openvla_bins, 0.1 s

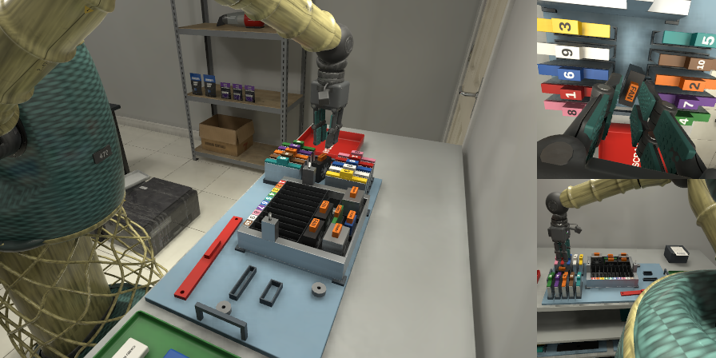R 151 -109 867, 1 86 50, -80 -29 53, 22. Base. Camera 1372, -1 -86 -51

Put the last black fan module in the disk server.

127 135 135 129 130 128 50 128 128 128
